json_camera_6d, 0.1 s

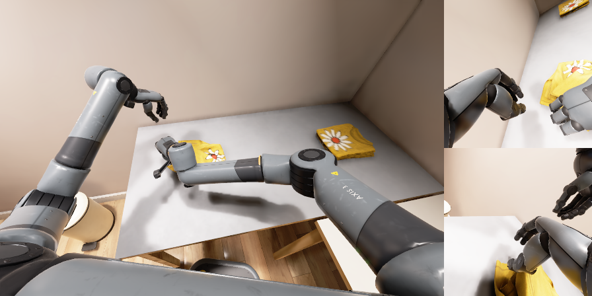R -229 33 695, -18 42 89, -60 -77 24, 44, tips 17 17 123, 26 77 124, 6 78 125, -15 78 121. L -248 -123 663, 1 63 78, -64 60 -48, 12, tips 17 -33 123, 25 -62 125, 6 -61 125, -14 -62 121. Base. Camera 1407, 0 -63 -78
{"right": {"position": [-0.229, 0.033, 0.695], "rotation": [-0.783, 0.486, -0.388, -0.596, -0.766, 0.243], "gripper": 0.044, "thumb": [0.017, 0.017, 0.123], "index": [0.026, 0.077, 0.124], "middle": [0.006, 0.078, 0.125], "ring": [-0.015, 0.078, 0.121]}, "left": {"position": [-0.248, -0.123, 0.663], "rotation": [0.769, 0.491, -0.408, -0.639, 0.605, -0.476], "gripper": 0.012, "thumb": [0.017, -0.033, 0.123], "index": [0.025, -0.062, 0.125], "middle": [0.006, -0.061, 0.125], "ring": [-0.014, -0.062, 0.121]}, "base": [0.000, 0.000, 0.000]}

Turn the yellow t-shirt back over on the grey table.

{"right": {"position": [-0.230, 0.042, 0.708], "rotation": [-0.772, 0.495, -0.398, -0.607, -0.760, 0.232], "gripper": 0.044, "thumb": [0.017, 0.016, 0.123], "index": [0.027, 0.077, 0.125], "middle": [0.006, 0.077, 0.124], "ring": [-0.015, 0.077, 0.121]}, "left": {"position": [-0.248, -0.123, 0.662], "rotation": [0.769, 0.491, -0.408, -0.639, 0.605, -0.476], "gripper": 0.013, "thumb": [0.017, -0.032, 0.124], "index": [0.025, -0.061, 0.124], "middle": [0.006, -0.061, 0.124], "ring": [-0.014, -0.062, 0.121]}, "base": [0.000, 0.000, 0.000]}
